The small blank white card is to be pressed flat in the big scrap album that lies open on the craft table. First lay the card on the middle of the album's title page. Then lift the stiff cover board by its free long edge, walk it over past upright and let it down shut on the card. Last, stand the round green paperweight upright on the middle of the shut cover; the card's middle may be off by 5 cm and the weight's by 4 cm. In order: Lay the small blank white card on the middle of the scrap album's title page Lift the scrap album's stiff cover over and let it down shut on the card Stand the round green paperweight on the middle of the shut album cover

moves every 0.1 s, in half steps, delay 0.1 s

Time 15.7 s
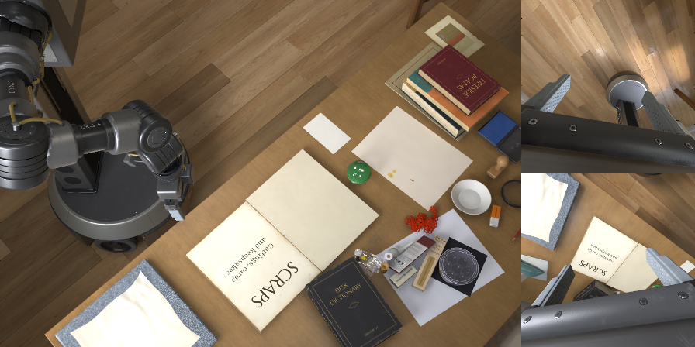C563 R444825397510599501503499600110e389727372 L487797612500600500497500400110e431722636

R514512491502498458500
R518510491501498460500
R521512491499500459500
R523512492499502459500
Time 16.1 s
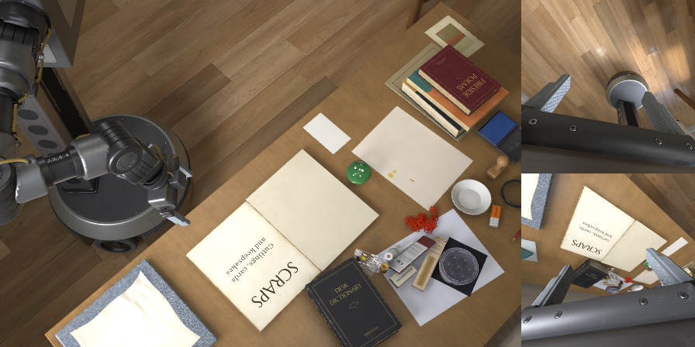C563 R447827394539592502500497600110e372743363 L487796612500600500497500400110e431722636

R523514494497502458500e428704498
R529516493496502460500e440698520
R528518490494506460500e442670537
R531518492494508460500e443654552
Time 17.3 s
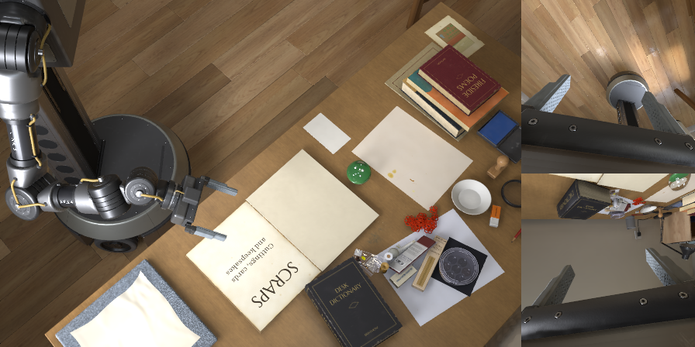C563 R472840389592532478521506598110e348844407 L487796612500600500497500400110e432722636

R579534496490530472500
R583536501490532477500
R586532505490534481500
R587530510491534484500
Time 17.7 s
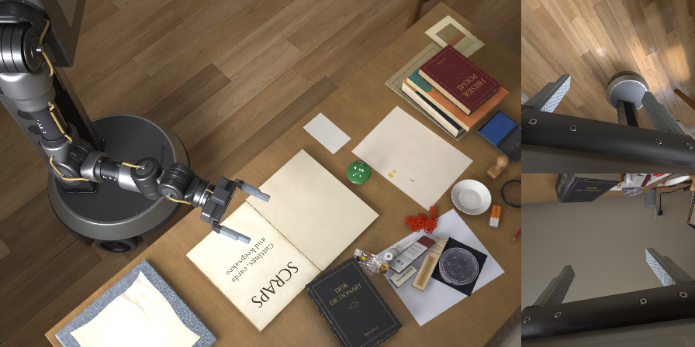C563 R489848389590514458542506591110e366855435 L487796612500600500497500400110e431722636

R588526517491536486500
R588522522492536489493
R586516530495538493500
R584508538496538498487
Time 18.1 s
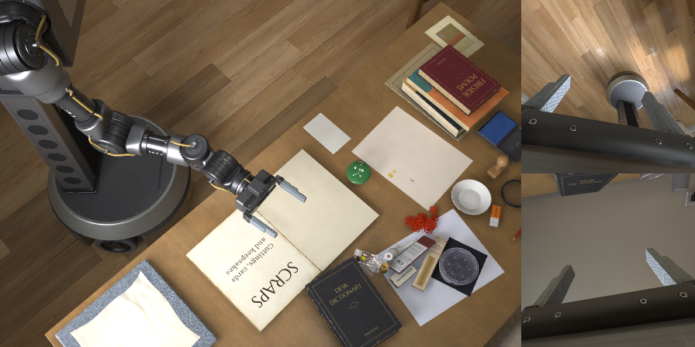C563 R508853393577503436563506577109e391851453 L487796612500600500497500400110e431722636

R580498549501538503500
R570488555503536506493
R558480562508530511500
R543474564511524513500
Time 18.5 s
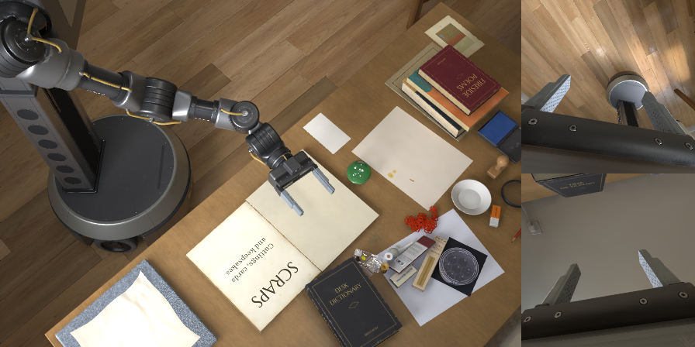C563 R525853404558505419581507558090e421832467 L487796612500600500497500400110e431722636

R529474561513522514500e596362515
R523468564516518517500e578370507
R521464572520514517500
R515460578524512519500
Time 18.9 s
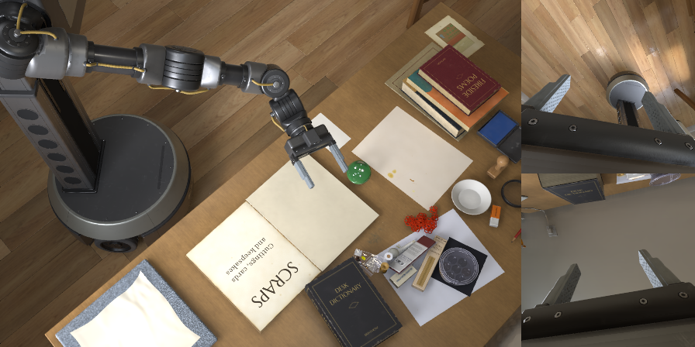C563 R531847418545519413587511548090e441805471 L487796612500600500497500400110e431722636

R508458583526510520500
R503456588529506522500
R498458585530504520500e518424514
R496456584531500519500e514426507
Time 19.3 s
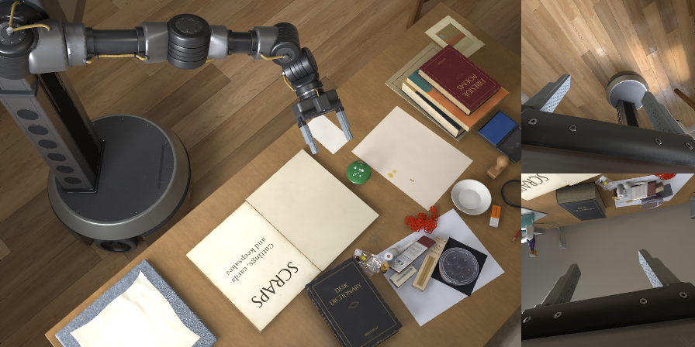C563 R533838437536542416588515545090e447787477 L487796612500600500497500400110e431722636

R495458586533498520500e510432503
R493458587534496518500e508434511
R492458588535494516500e504440505
R491458590535492516500e503444504
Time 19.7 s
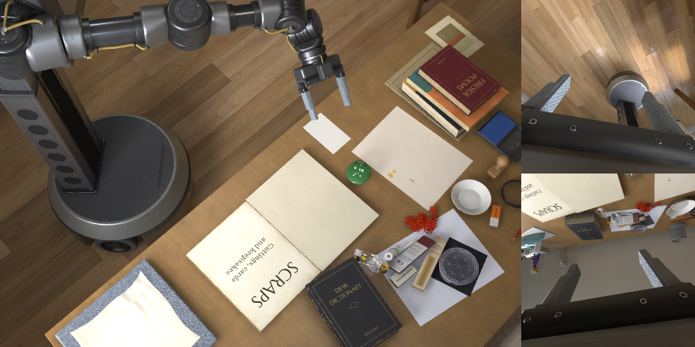C563 R532828456531564430585515551090e450772479 L487796612500600500497500400110e431722636

R490460587533492515500e499448511
R492460588535490511500e497448514
R490462592536488510500
R492464588534486509500
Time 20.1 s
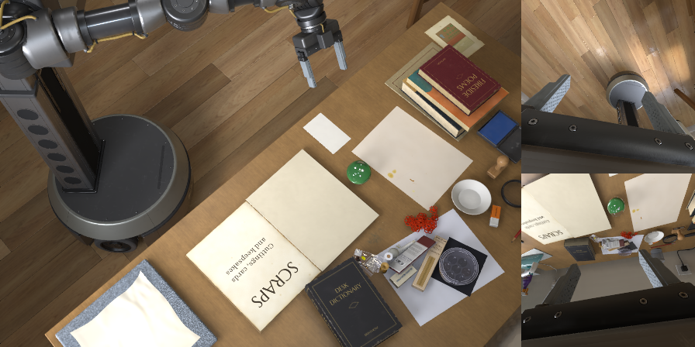C563 R531819475529582450579509561090e449761481 L487796612500600500497500400110e431722636

R493466582530486507500
R496476559523490503500
R498490526
R500500504
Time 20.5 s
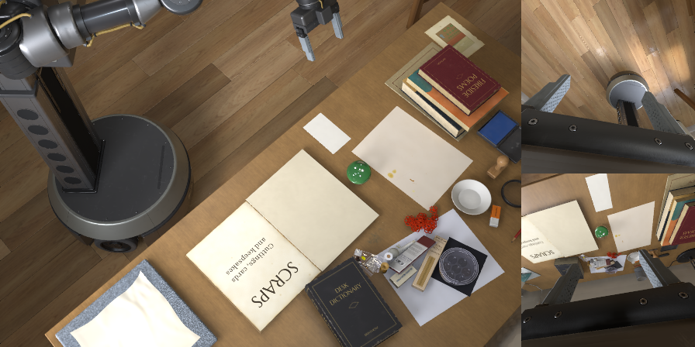C563 R530813491529590469573500568090e448753483 L487796612500600500497500400110e431722636

hold
hold
hold
hold
R498506499e502508496 L498506499e500508500
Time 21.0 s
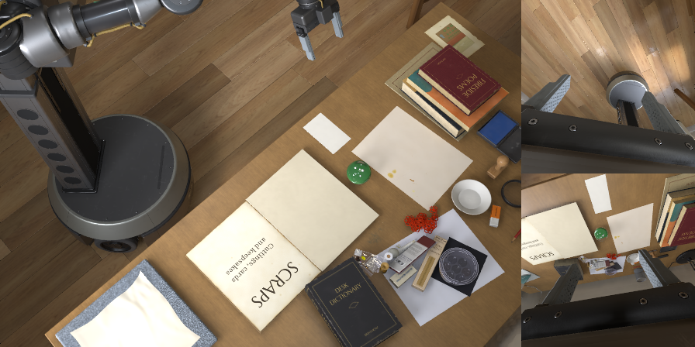C563 R530813491529591469573500568090e448753483 L487796612500600500497500400110e431722636

R498516499e502518496 L500516500e500516500
R501526498e501526498 L500526500e500526500
R501534498e500534500 L500532500e500534500
R500542500e500540500 L500540500e500540500
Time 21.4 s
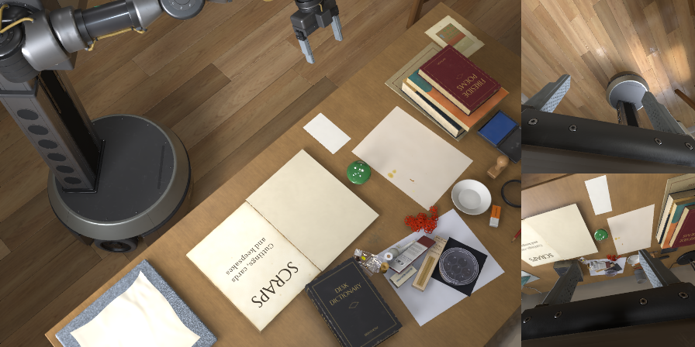C563 R530817491529591469573500568090e448756483 L487800612500600500497500400110e432725636

R500548500e500546500 L500548500e502544501
R500548500e500544500 L500548500e501544503
R500544500e500542500 L498544499e499542502
R500542500e500542500 L500542500e500542500
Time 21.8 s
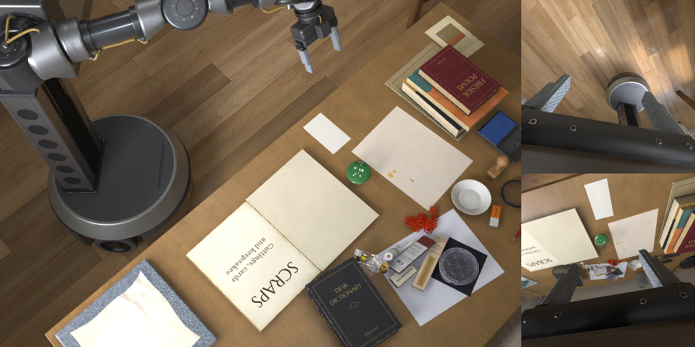C563 R530828491529591469573500568090e448765483 L487810612500600500497500400110e432734636

R498540499e500540500 L500540500e500542500
R498538499e500540500 L500538500e500540500
R500538500e500540500 L500538500e500540500
R500542500e500542500 L498542499e500542500
